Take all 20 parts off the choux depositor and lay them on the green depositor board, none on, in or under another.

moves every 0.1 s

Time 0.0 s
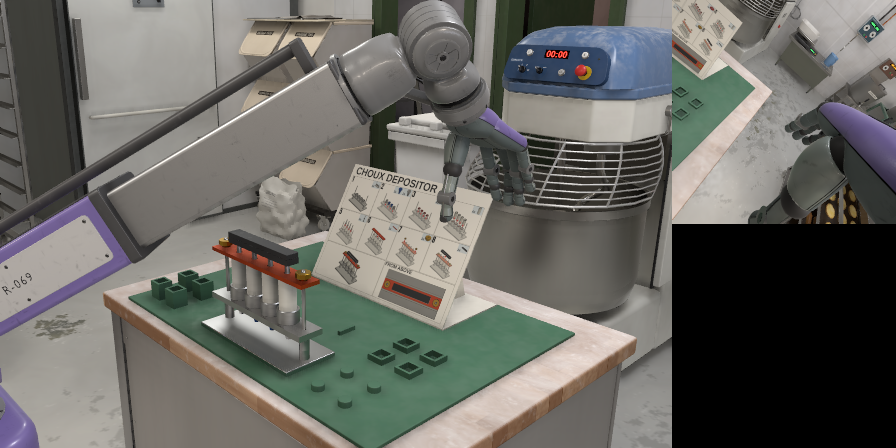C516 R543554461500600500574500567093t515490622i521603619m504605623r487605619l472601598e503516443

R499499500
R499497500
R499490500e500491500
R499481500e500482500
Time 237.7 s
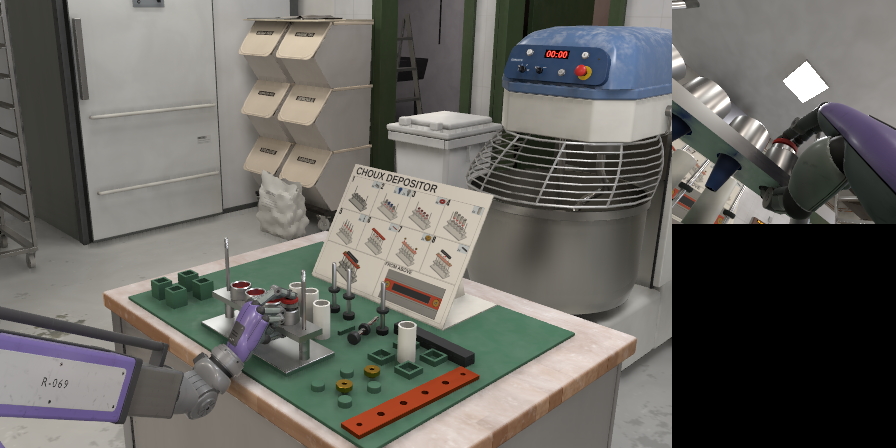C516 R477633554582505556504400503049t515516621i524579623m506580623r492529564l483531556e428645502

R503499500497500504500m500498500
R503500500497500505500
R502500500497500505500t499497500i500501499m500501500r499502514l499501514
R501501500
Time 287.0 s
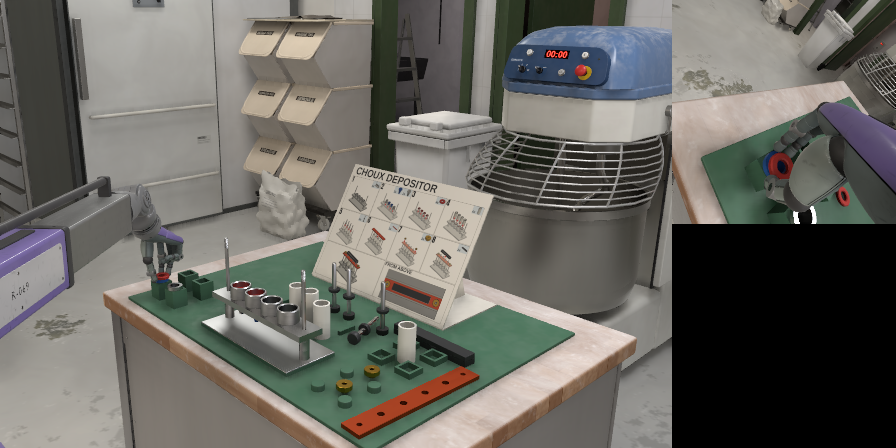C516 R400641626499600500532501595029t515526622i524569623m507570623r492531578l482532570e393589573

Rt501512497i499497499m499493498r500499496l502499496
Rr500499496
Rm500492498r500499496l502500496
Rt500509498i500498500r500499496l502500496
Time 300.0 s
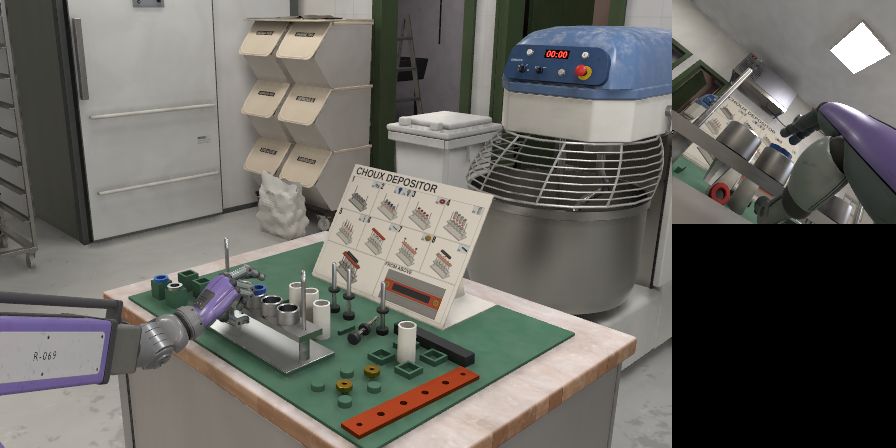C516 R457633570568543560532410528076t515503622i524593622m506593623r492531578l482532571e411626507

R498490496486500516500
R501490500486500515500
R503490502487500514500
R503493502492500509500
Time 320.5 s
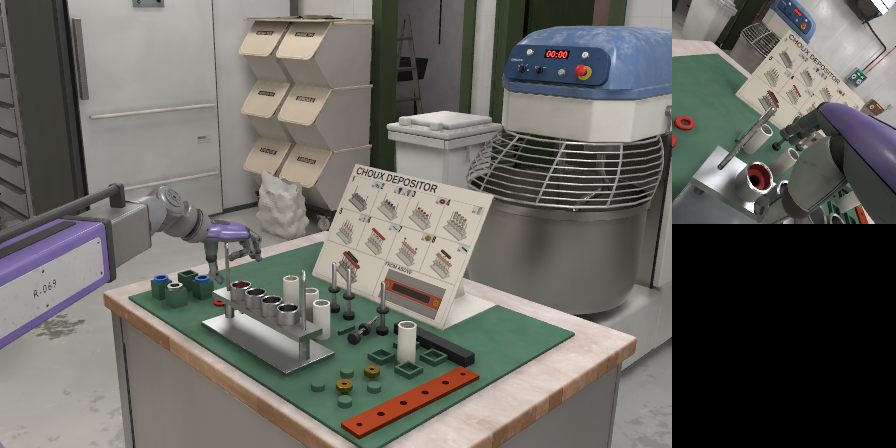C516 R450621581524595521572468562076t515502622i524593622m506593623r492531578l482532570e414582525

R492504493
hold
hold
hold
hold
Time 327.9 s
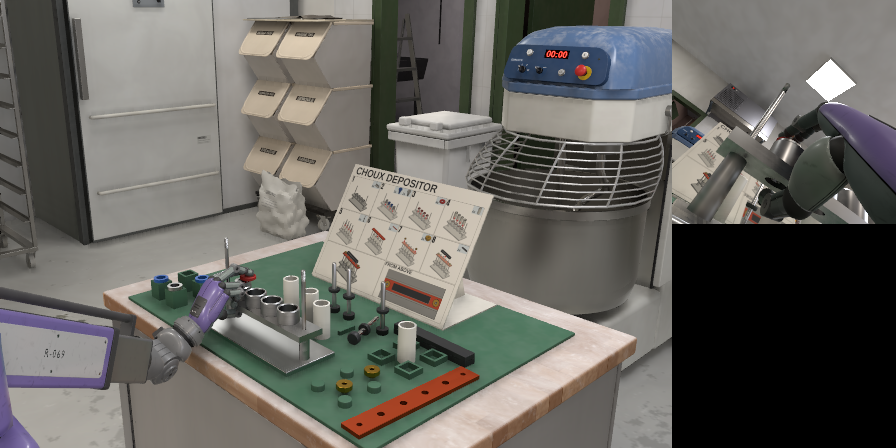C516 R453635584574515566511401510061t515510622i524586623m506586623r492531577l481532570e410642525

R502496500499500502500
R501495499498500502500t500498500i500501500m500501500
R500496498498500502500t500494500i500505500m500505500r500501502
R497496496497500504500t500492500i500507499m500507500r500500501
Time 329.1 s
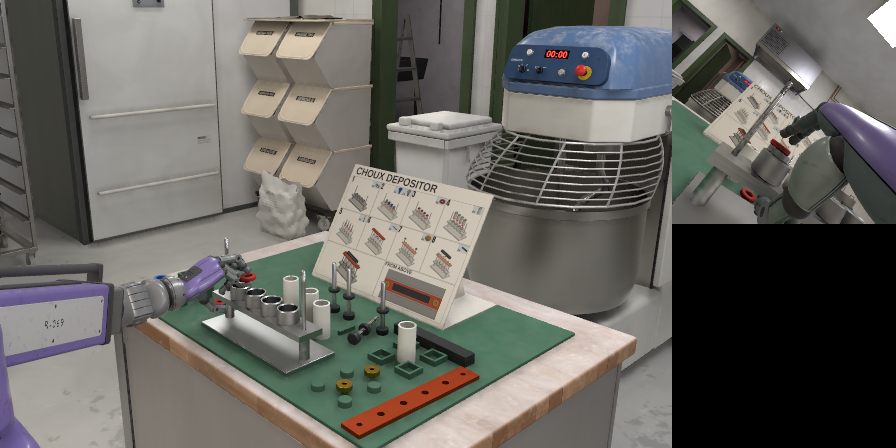C516 R448631579558564551548423542076t515502622i523593622m506593623r492532578l482532571e403614516

R503492502492499509500
hold
R500499499499500501500
hold
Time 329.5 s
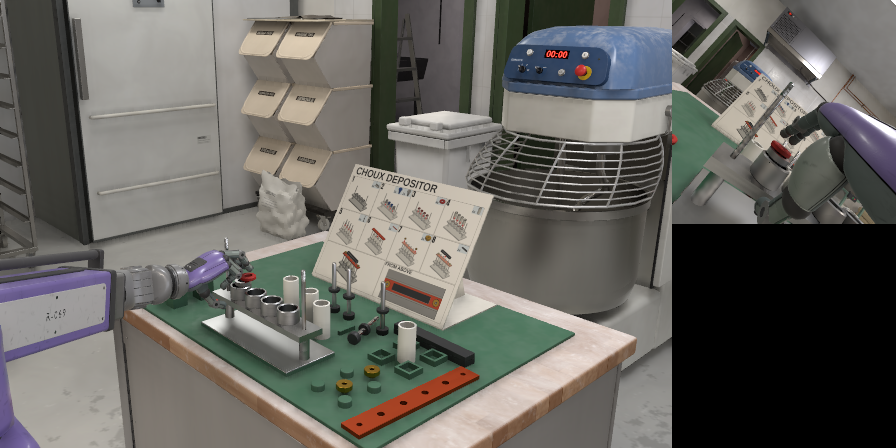C516 R448630580554570548552428546076t515502622i523593622m506593623r492532578l482532571e404608516

hold
hold
R503495500495500506500t500501500
R505492501490501512500t500505500i500497500m500497500r500500499l501500499
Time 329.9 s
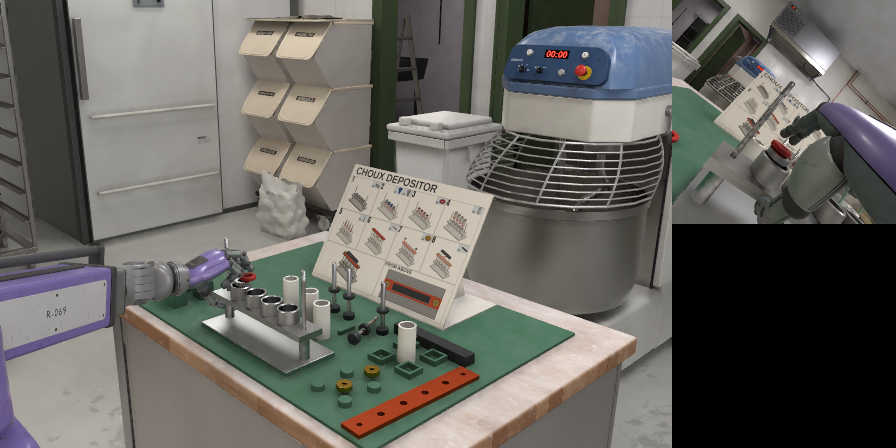C516 R449629580550574544555433549075t515503622i523593622m506593623r492532578l482532571e405607517

R506489503487500515500t500501500i500499500m500499500l501500500
R505489504487500515500t500503500i500496501m500496500
R506489505487500515500t500504500i500495501m500495500l500500501
R507491505486500515500i500494501m500495500
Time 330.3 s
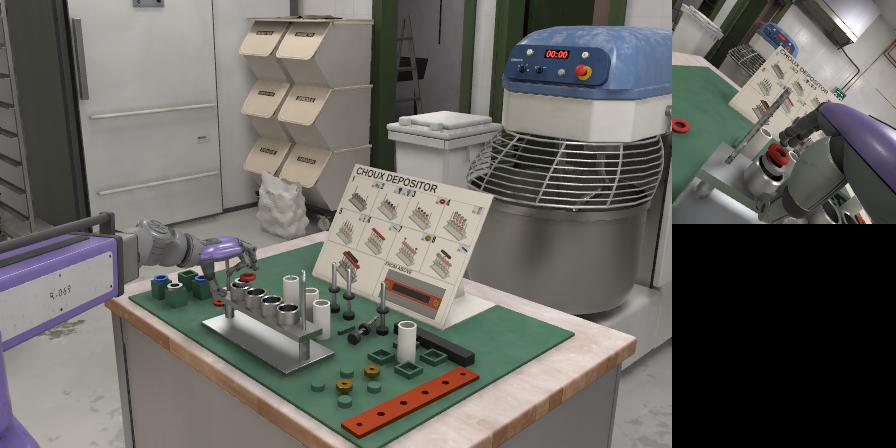C516 R451626581534589530568455559065t515507622i523587623m506588623r492532578l482532570e410593522

R508494506486499515500t500503500i500496500m500495500
R507496506486499515500t500502500m500495500
R507499506486500515500t500502500i500499500
R507501505486500515500t500503500i500497500m500496500
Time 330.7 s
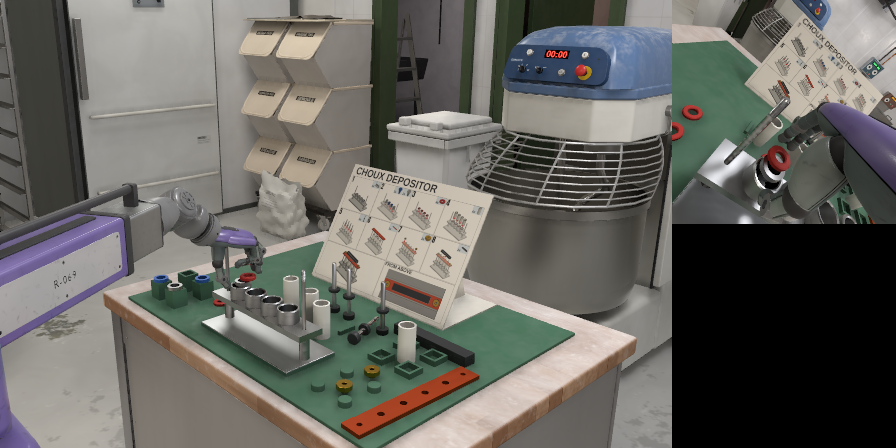C516 R453626583514598512574482565058t515510622i523584623m506582623r492532578l482532571e419582531

R506504504487500515500t500504500
R505505503488500514500t500504500m500497500
R503505502490500511500t500504500i500498500
R502503501492500509500t500503500i500497500m500498500
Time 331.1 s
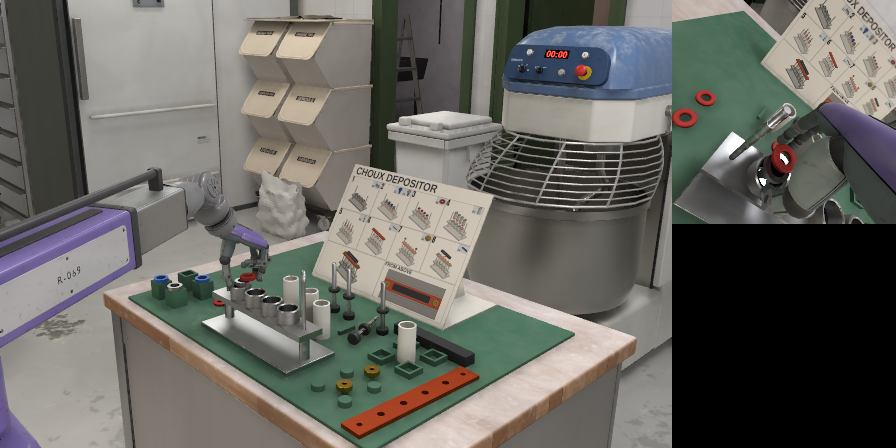C516 R454628584497600497575505566050t515515622i523581623m506579623r492532578l482532571e428578540

R502502500495500506500t500503500
R503501500497500504500t500503500i500497500m500498500
R502500500498500502500t500503500m500498500
Rt500502500i500499500m500498500l501500500
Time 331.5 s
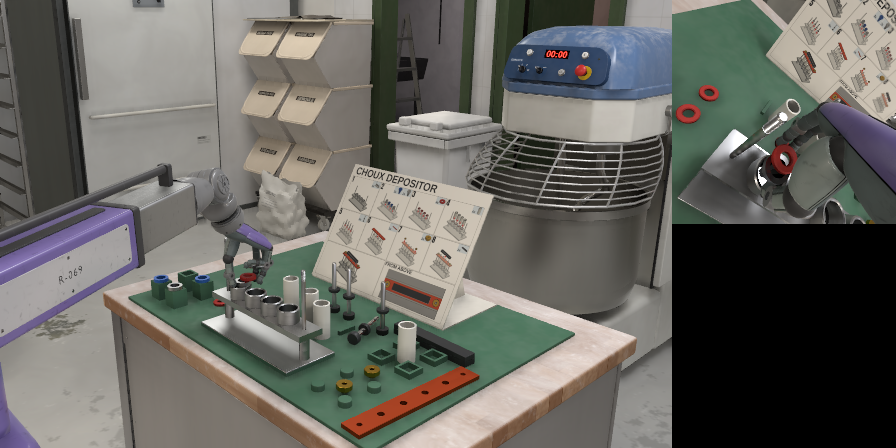C516 R454629585491599492575512566045t515517622i523577623m506577623r492532578l482532571e431576544

R500499499499500501500t500509499i500496500m500494499r500499497l501500498
Rt501511498i500495500m500493499r500499496l502499496
R500499498499500501500t500507498i500497499m500496499r500499496
R499500498t501506499r500499496l501499496
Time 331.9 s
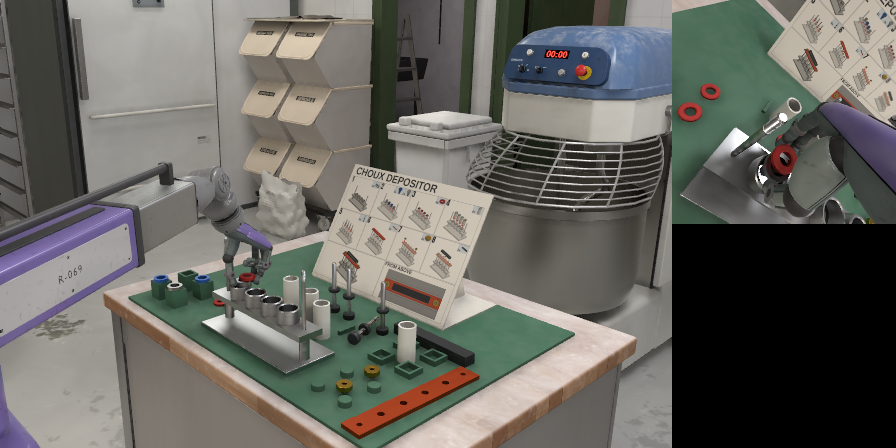C516 R454629584490599491574514566036t515521621i523573623m506571622r492531575l483531567e432576544

R499500498500500501500r500499496
R498499497t501508499i500497500m500497500r500499496l501500498
R498499497t501508499i500496500m500496500r500499496l501500498
R498500497500500500500t501509498i500495500m500496499
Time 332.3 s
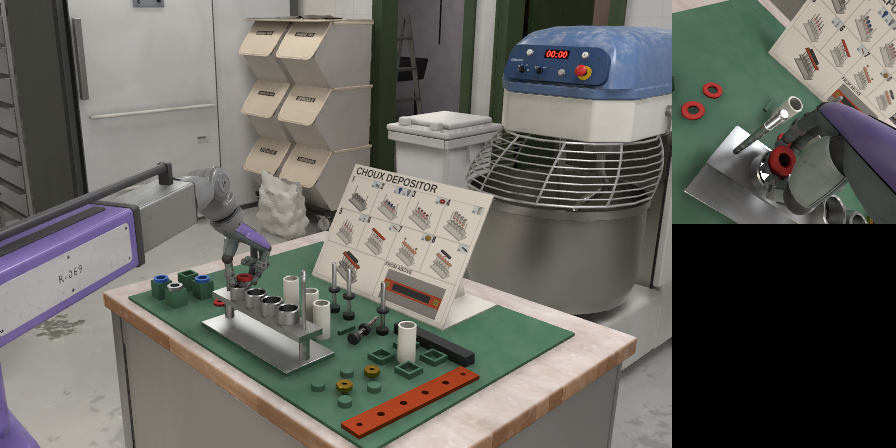C516 R453629584489599491574514566030t515525621i523570622m506569622r492529571l483531563e431576544

Rt501509498i500495500m500494499r500500497l501500498
Rt501510498i500495500m500493499r500500497
Rt501511497i499494499m500492498r500500497l501500498
R500499499t501514497i499493499m500491498r500500496
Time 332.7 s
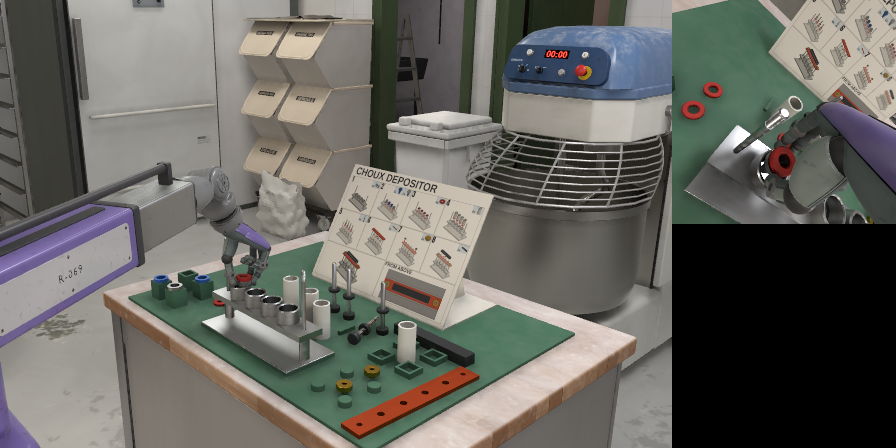C516 R453629584489599491574514566028t516526621i523569623m506568623r492529568l483531560e431576544

R500497498t501515496i499492498m499490497l501500498
R500494498t501516496r499500496
R499491498
R499488499t501516495l500500499
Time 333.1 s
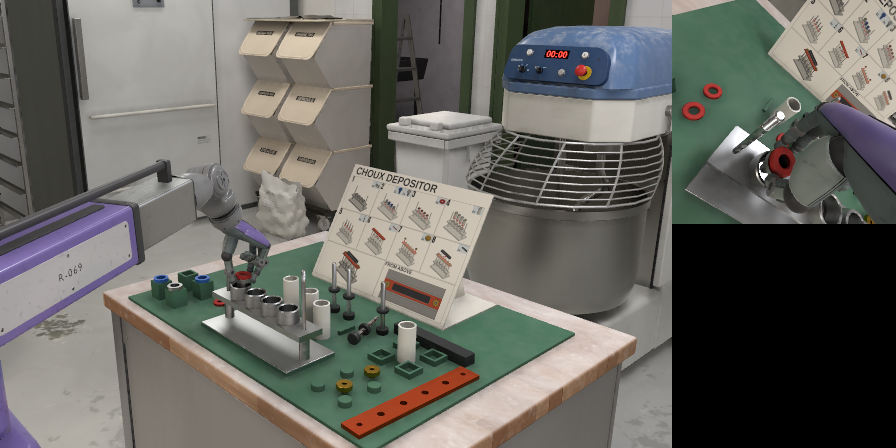C516 R453627583489599491574514566027t516526621i523569622m505568623r492529565l483530558e431574543

R499484498
R499480497
R499479497
R499481498
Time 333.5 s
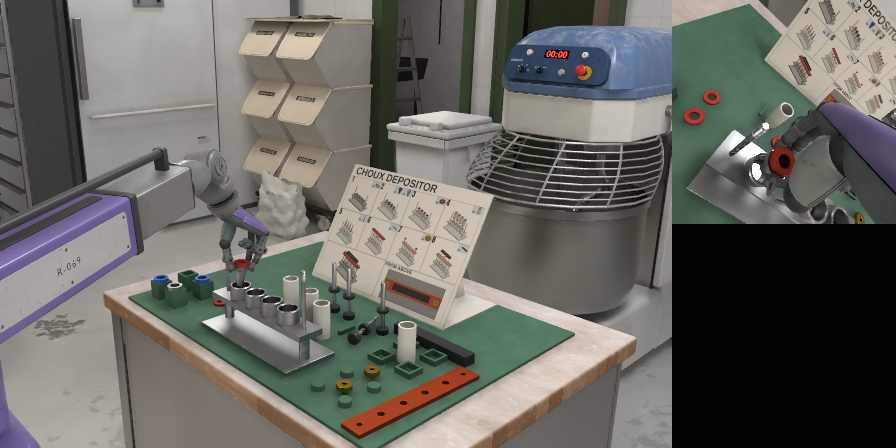C516 R452619583489599491574514566027t516526621i523569622m505568623r492529564l482530557e431569543

R499489498
hold
hold
hold
R492497496
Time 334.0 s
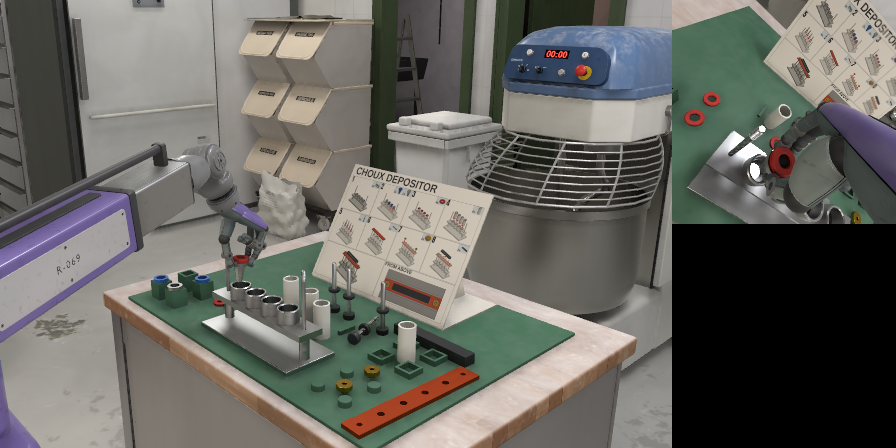C516 R452618583489599491574514566027t516526621i523569622m505568623r492529564l482530557e430567543

R483496492501500498500
R470494489503499497500
R462494489504499496500
R458495496503496497500
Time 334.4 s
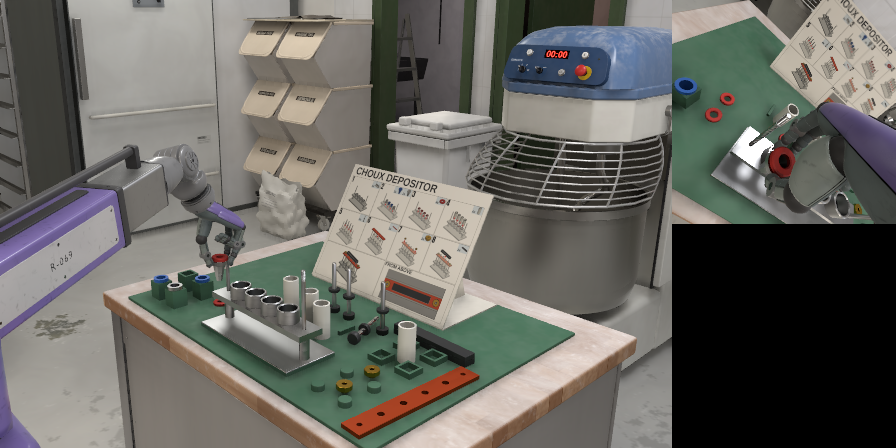C516 R442616580493600494574510567027t516526621i524569622m505568623r492529564l482530557e420566538

R460498508502493498500
R463501524502488499500
R464503536501485499500
R470506545500484500500
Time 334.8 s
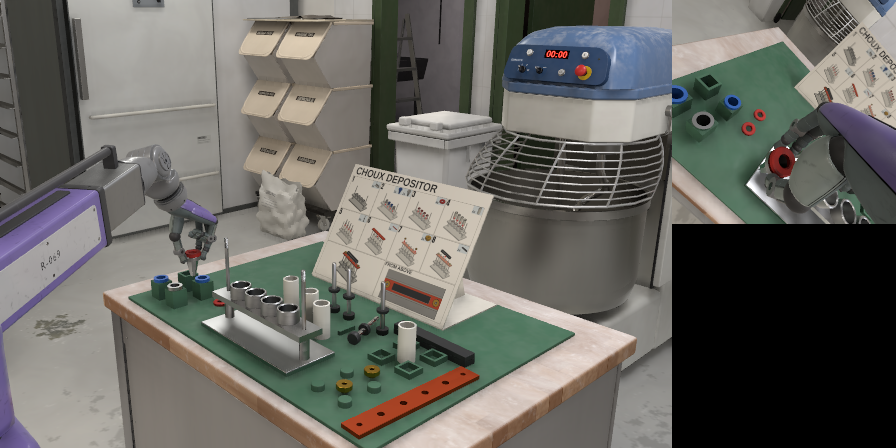C516 R425617590497600495562506578027t516526621i524569622m505568623r492529564l482530557e409568542

R476508550500485501500
R482510554500485501500
R486510555500485501500t500516495i499492499m501490496r500500498
R488510555500485501500
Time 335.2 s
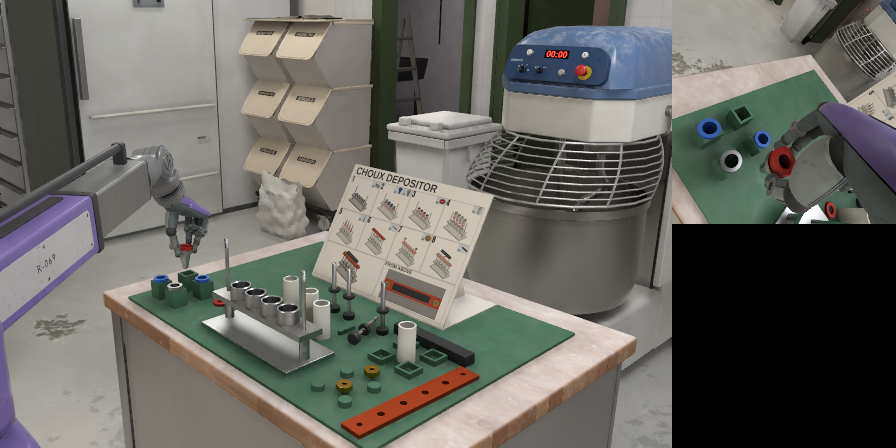C516 R418621612497600493545508589027t515526621i524569623m506568623r492529564l482530557e406570561

R488510554500486501500
R488511552500486501500
R489511549500487501500
R492514538500490501500
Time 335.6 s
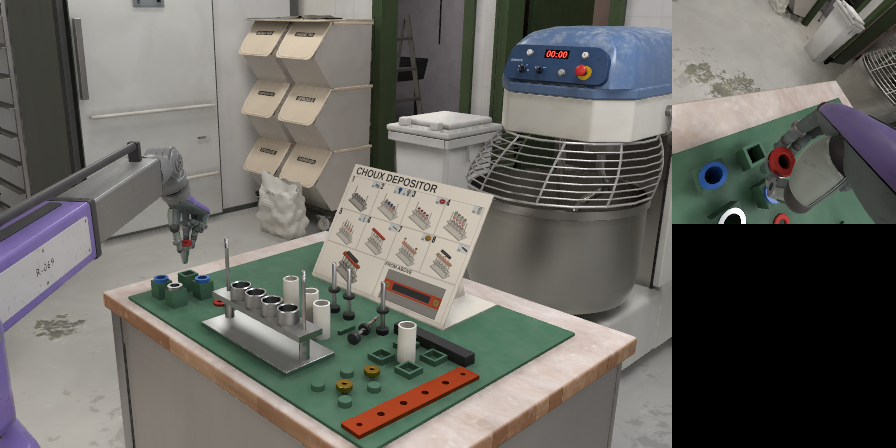C516 R414626632498600491528509596027t515526621i524569623m507568623r492529564l482530557e407574582

R495518525501493501500
R498525512
R500527504
R500524500500500500500
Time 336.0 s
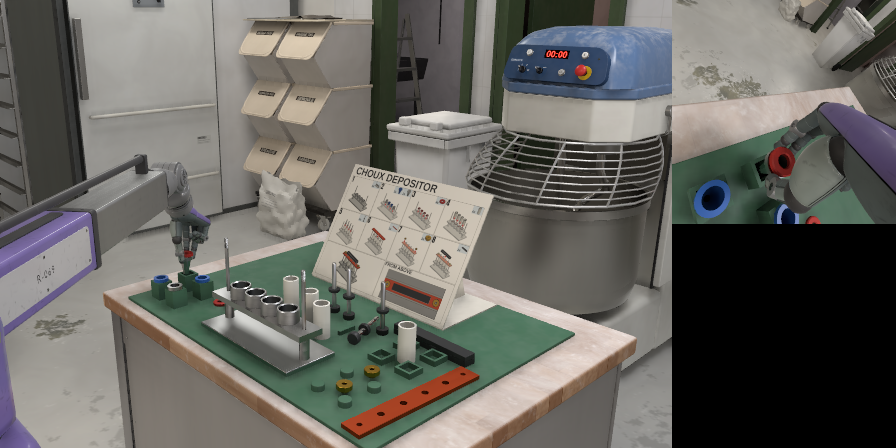C516 R413636637498600491523509597027t515526621i524569623m507568623r492529564l482530557e408582589

R500518499t500510497i499495499m499493497l501501500
R500513499
R500510499
R500506499t501511497m500493498
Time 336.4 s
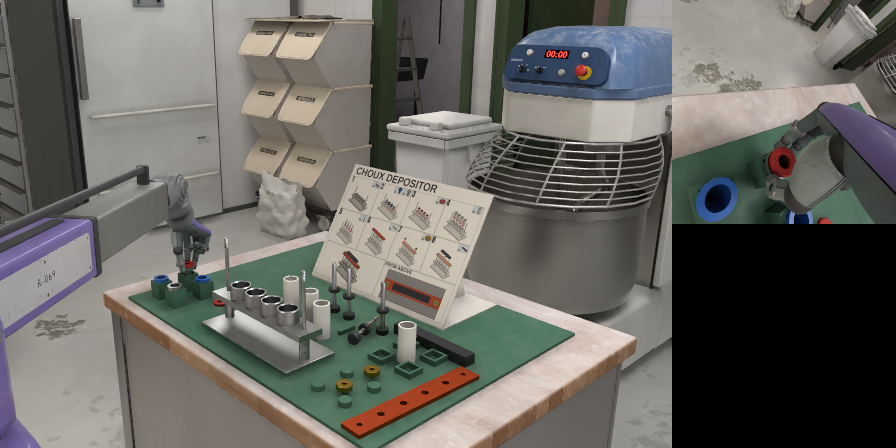C516 R413642638498600491524509597027t514526621i523569623m506568622r492529563l482531557e408588589

hold
Rt502513497i499494499m500491497
Rt502514496i499493499m500490497
Rt502516495i499492498m500489496
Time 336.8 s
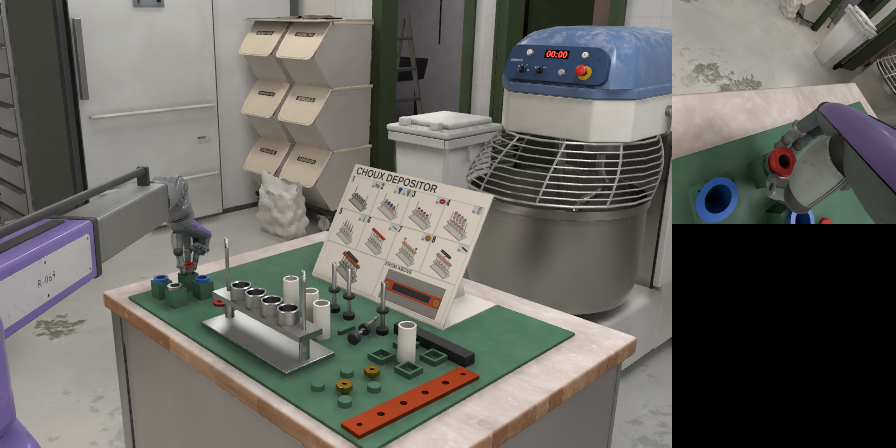C516 R413642638498600491524509597027t515526621i523569623m506568622r492529563l482531556e408588589

Rt501508498i500496499m500494498
Rt500499500i500501500m500501500r500500501l500500501
Rr500500501l500500501
R500499498t500499500i500501500r500500499l501500500
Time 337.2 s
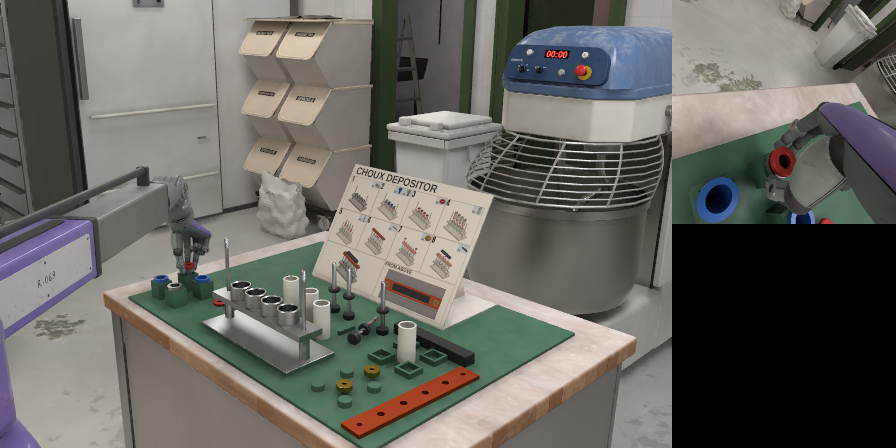C516 R413642638498600491523509597030t514525621i523571623m506570623r492529564l482531557e407588589

Rt500499500m500501500r500500499l500500499
Ri500501500
Rt500497500i500503500m500503500
Rm500502500
Rm500502500r500500502l501500502
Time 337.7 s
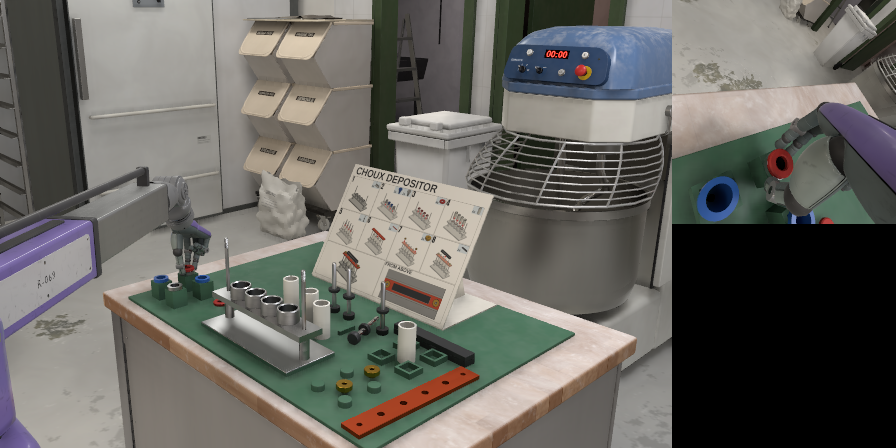C516 R413642637498600491524509597036t514522621i524573623m506573623r492529564l482531556e408588589

Ri500501500r499501505l501500504
Rt501499500m500501500r499500505l500500507
Rt501499501r499502510l500501510
R500498499503500499500m500501500l500501505
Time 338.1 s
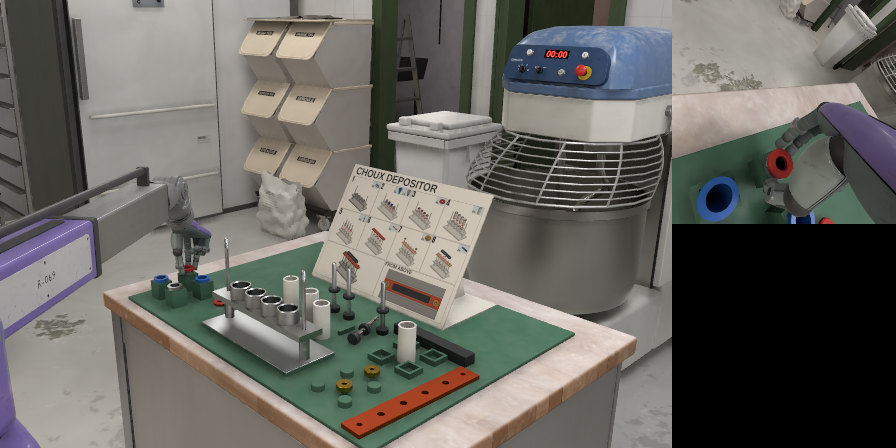C516 R413642637498600491524509597038t515521622i524574623m506574623r491530573l482531565e408588589

R501496498508500498500r500502506
R501496497509500498500t500503500i500498500m500496500r500501503l500501505
Rt500506500i500496500m500495500r500500502
Rm500495500
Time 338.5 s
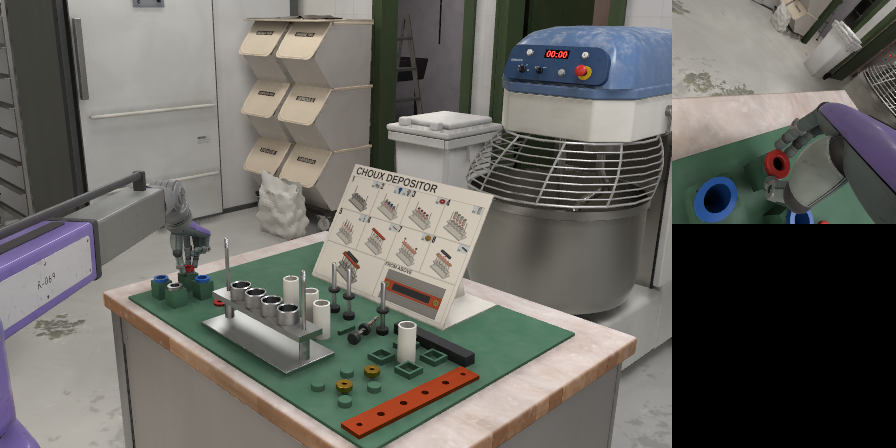C516 R413642637500600500524500597031t515525622i524571623m506570623r491531578l482532570e407590584

Rt500505500i500496500m500495500
Rt500500499i500496500
Rt500501499i500499500m500499499
Rt501507498i500499500m500498499r500500498l501500500
Rt501512497i500498499m500496498r500499496l501499496
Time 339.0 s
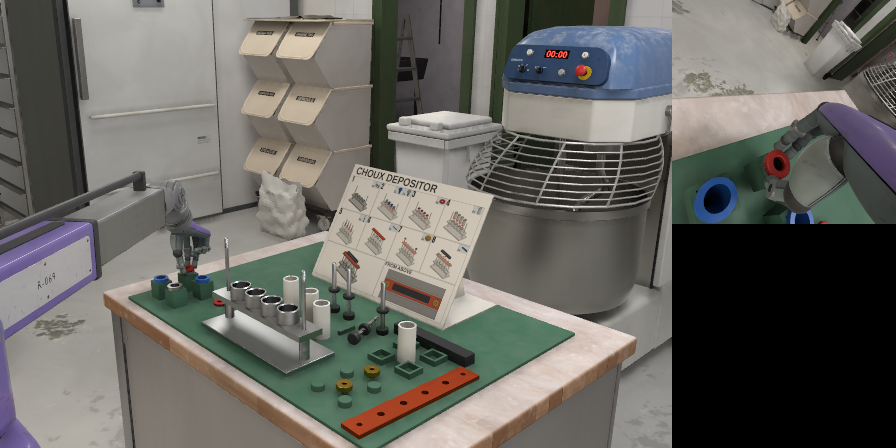C516 R413642637500600500524500597029t515525622i524569623m506568623r491531578l482532570e407590584

Rl502499496
Ri499496499m500495499r500499496l502499496
R500498499i499495499r500499496l502500496
Rr500499496l501499496
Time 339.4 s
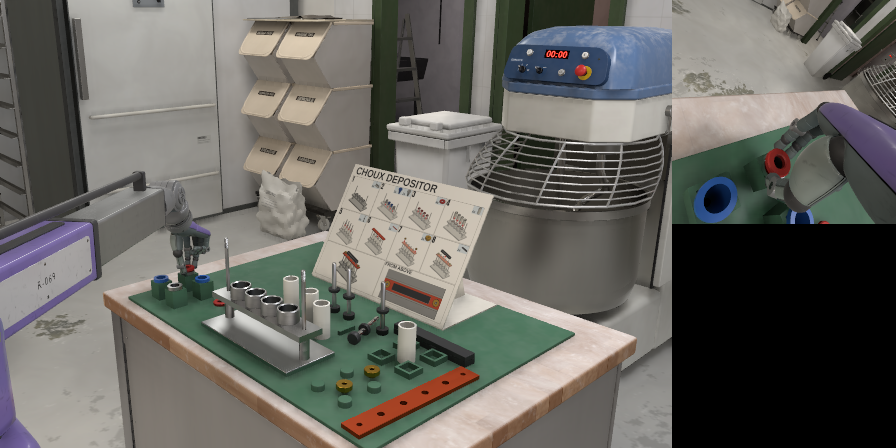C516 R413642637500600500524500597027t515527621i524570623m506569623r492530574l484531564e407590584

Rr500499496l501499496
Rr500499496l500499496
R500497499
R500493499r500499496
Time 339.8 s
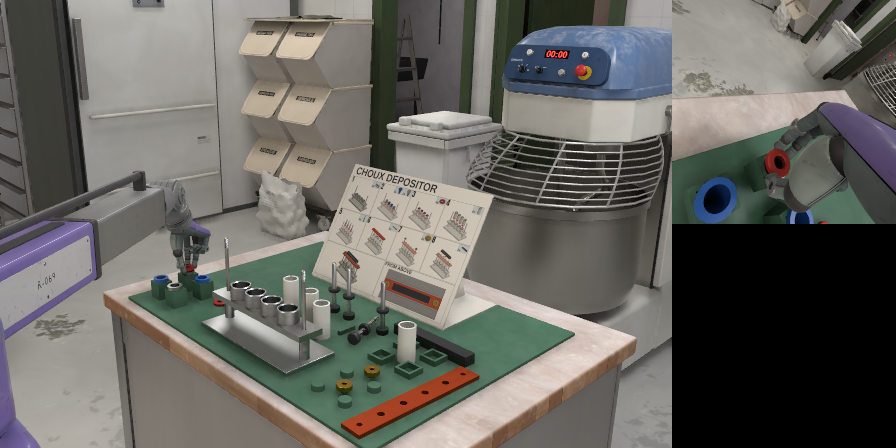C516 R413641638500600500524500597027t515527621i524569622m506569623r492529569l484530559e407589584

R500489499
R500485499r500500496l500501499
R500487499
R500492498
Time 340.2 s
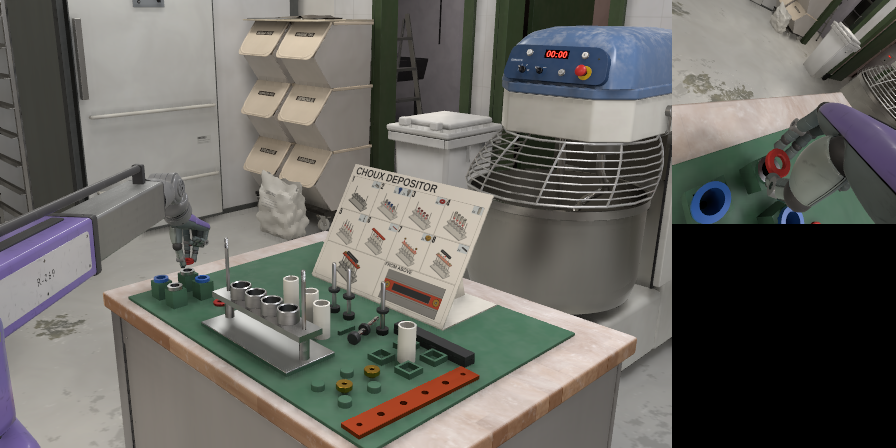C516 R413637638500600500524500597027t515527621i524569622m506569623r492528566l483530557e407586585

R500497498t500508498m500494498r500500497l501501500
hold
hold
R503498492500503500500
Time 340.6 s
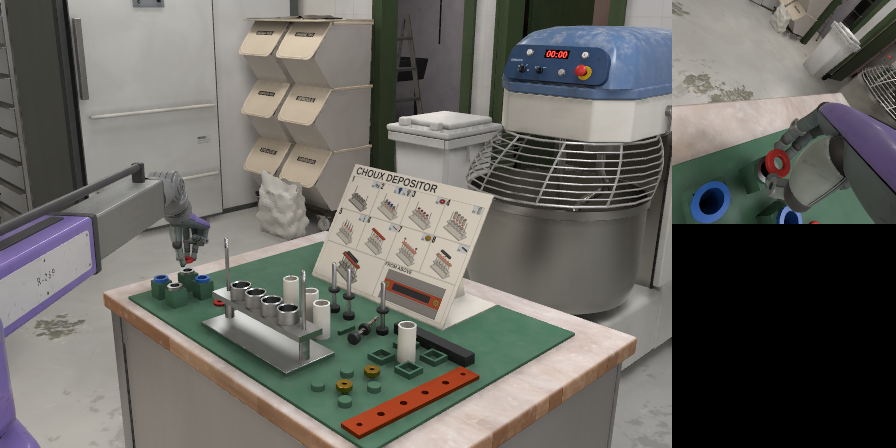C516 R413637638500600500524500597027t515527621i524569622m506568623r492529565l484531556e407585584

R506498483500507500500
R509497473500512500500
R511497466500516500500
R512497462500519500500
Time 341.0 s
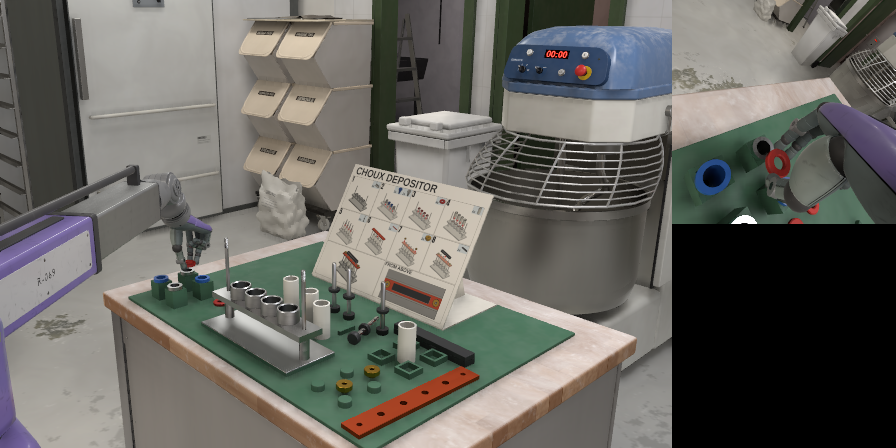C516 R416636629500600500537500593027t515527621i524569622m506568623r492528565l484531556e406585576

R513497461500519500500
R513498461500519500500
R513499463500518500500
R511504467499516499500
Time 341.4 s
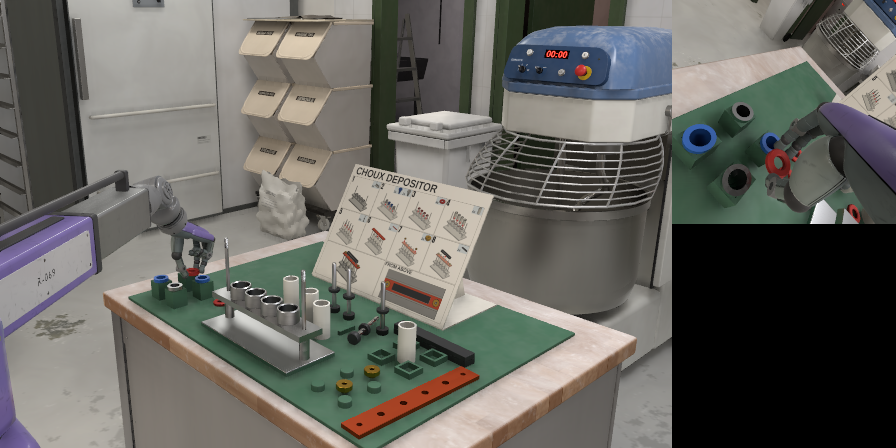C516 R421636614499600501560500580027t515527621i524569622m506568623r492528565l484531556e404585564

R509511474499512499500
R506522483499507500500
R504529490500503500500
R502528495
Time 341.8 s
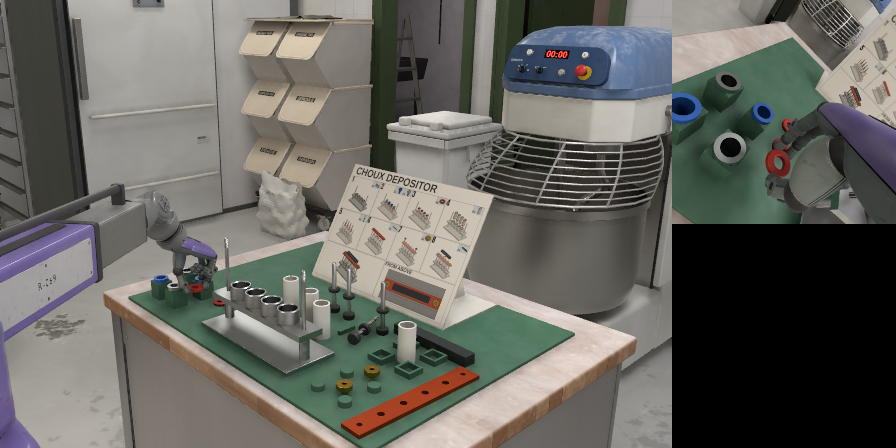C516 R424643607499600500568500573027t515527621i524569622m506568623r492528565l484531556e404591559

R502524497
R501518498
R500513499
R500507499
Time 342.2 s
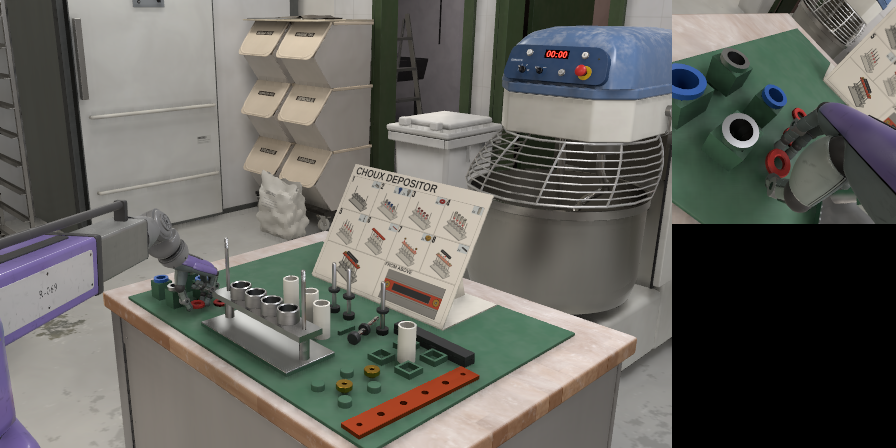C516 R424652606500600500569500573027t515527622i524569622m506568623r492528565l484531556e404598558

hold
hold
Rt501507499i500497500m500496499
Rt500502500i500499500m500499500r500500499l500500501
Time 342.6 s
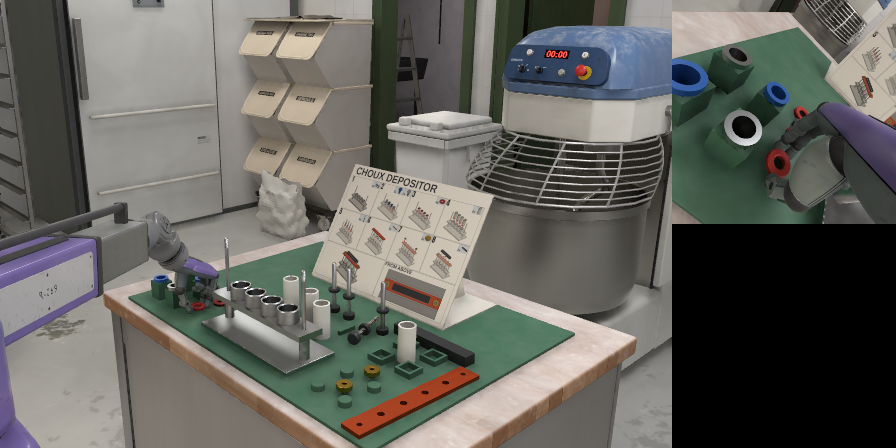C516 R424653606500600500569500573027t515527622i524569622m506568623r492528565l484531556e404599558

Rt500499500i500501500m500501500r500500501l500500501
Rr499500500l501500500
Rt500499500i500501500m500501500r500500499l501500500
Rt500499500i500501500m500501500r500500499
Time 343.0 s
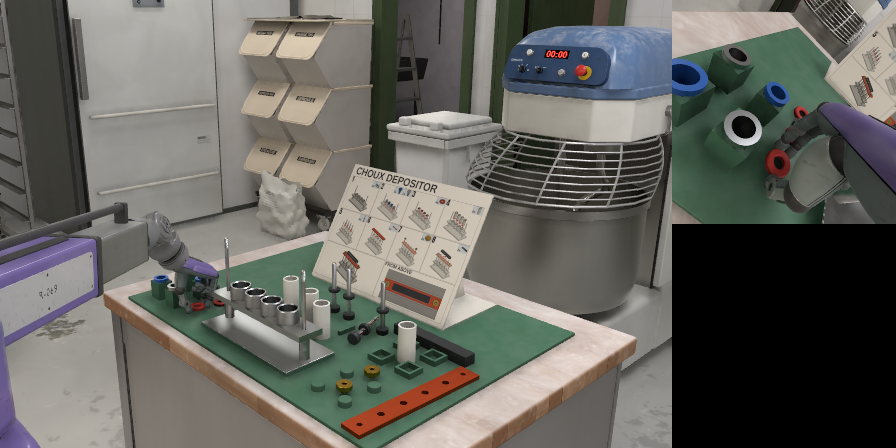C516 R424653606500600500569500573029t515526622i524571623m506569623r492528566l484531556e404599558

Rt500497500i500502500m500503500
hold
Rt500497500
Ri500499500m500502500
Ri500498500
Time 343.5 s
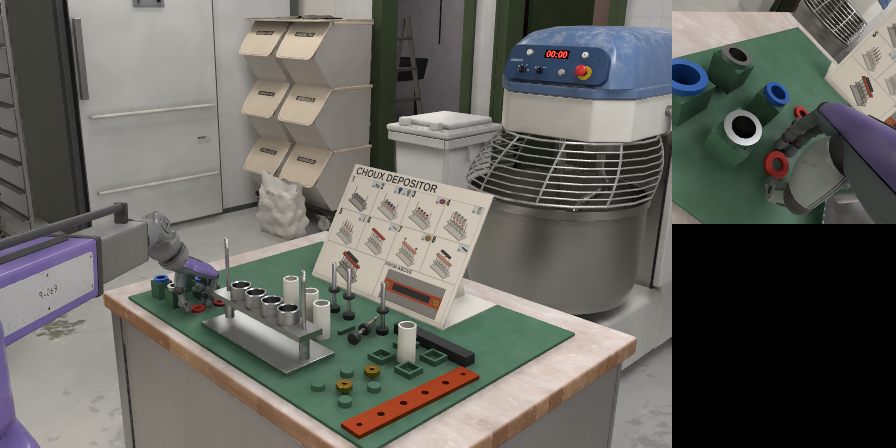C516 R424653606500600500569500573034t515523622i524572623m506572623r492528566l484531556e404599558

Ri500497500
R500498499m500499500
R500491499m500499500
R500482499i500501500m500501500r500500502l500500502
R500468498i500502500r500500503l499500505
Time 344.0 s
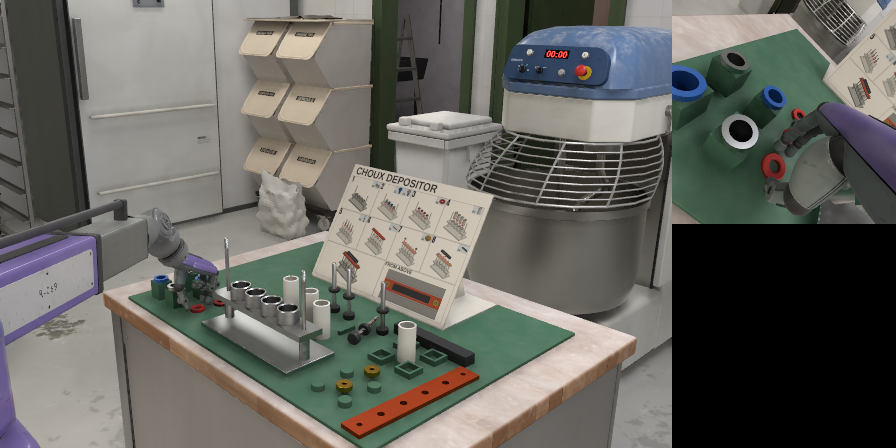C516 R424650606500600500569500573034t515522622i524570623m506572623r492528566l484531557e404596558

R499458497t500498500i500504500m500502500r499502506l499500510
R494454492501500499500t500495500i500507500m500505500r499502506l499500506
R487455486502500498500t500492500i500510500m500508500r500502505l500500506
R480457478502500497500t500490500i500511500m500510500r500501503l500500505
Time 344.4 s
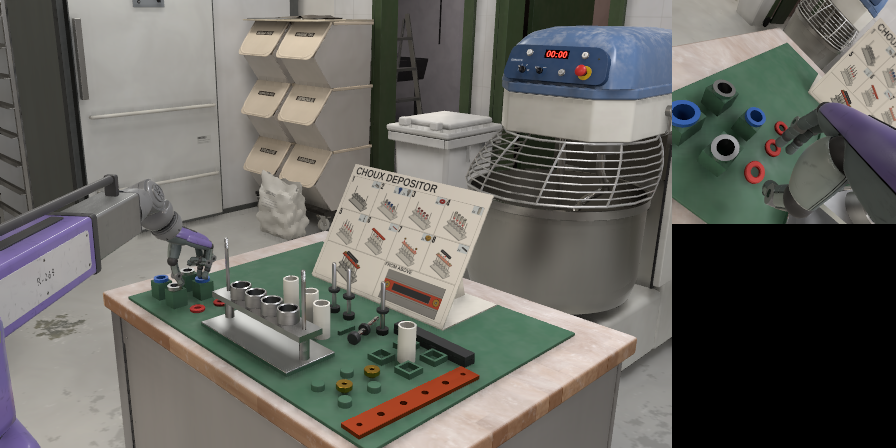C516 R421633604501600501568498573045t515518622i524577623m506578623r491530574l482531565e401583555

R476459472503501497500t500489500i500511500m500511500r500501503
R474462471504500497500t500490500i500509500m500509500r500501503l500501502
R476465473503500497500t500494500r500500502l500501502
R480472479502500498500l500501502
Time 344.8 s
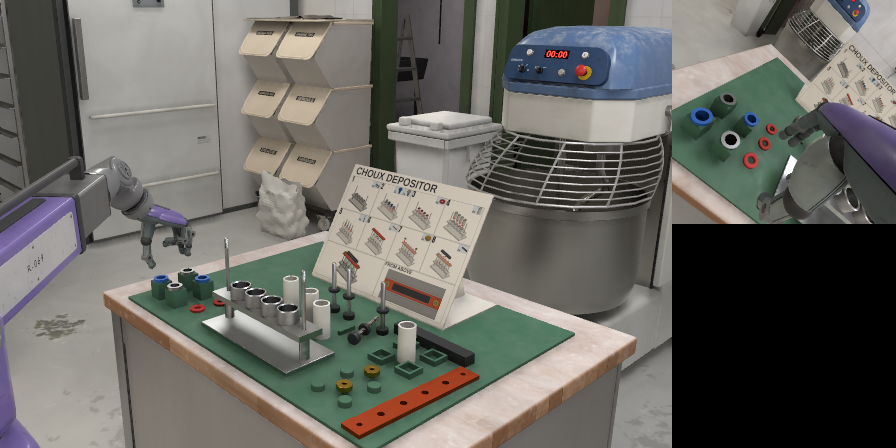C516 R412618594505600506568492572069t515506622i524590623m506590623r492531578l482531569e391572542

R487481485501500498500l500501502
R493490492501500499500
hold
hold
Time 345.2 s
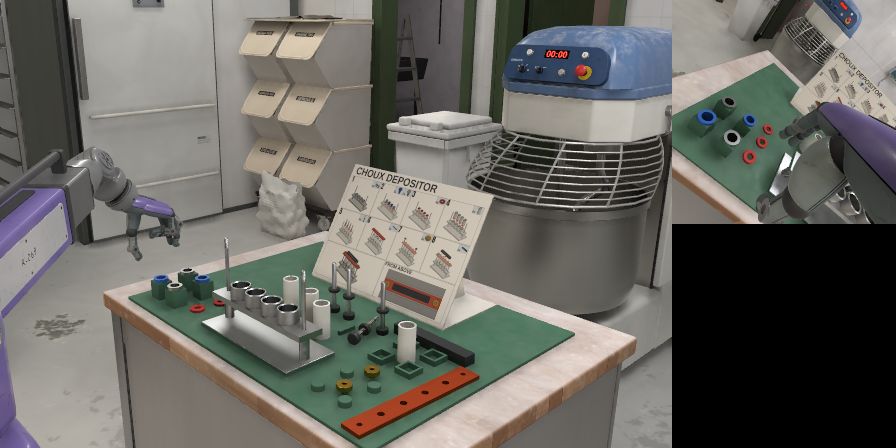C516 R408613590507599508569489572070t515505622i524590623m506590623r492531578l482532570e387568538

R501499499
hold
hold
hold
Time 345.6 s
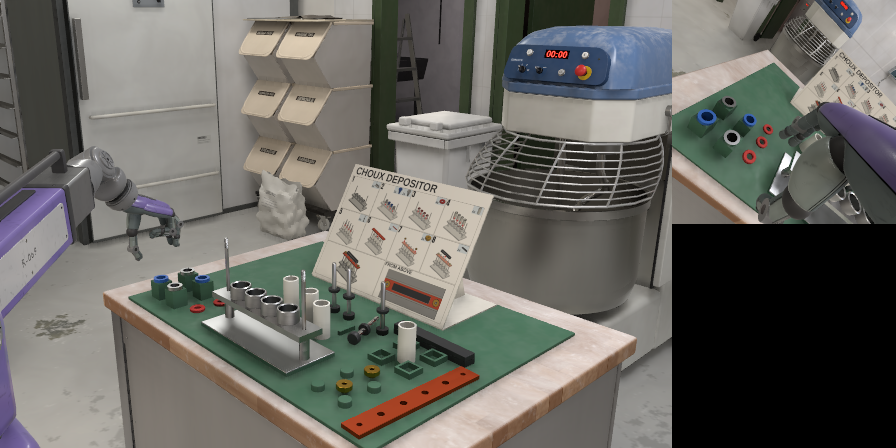C516 R408613590507599507569490572070t515505622i524590623m506590623r492531578l482532570e388568538

hold
hold
hold
hold
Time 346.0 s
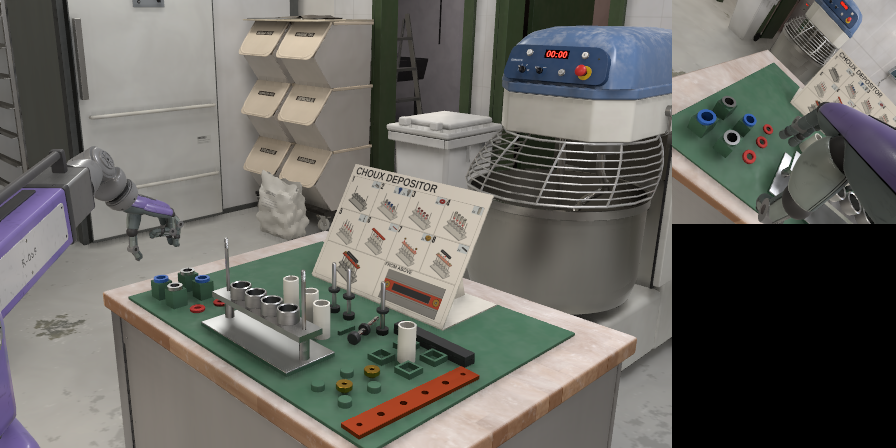C516 R408613590507599507569490572070t515505622i524590623m506590623r492531578l482532570e388568538

done
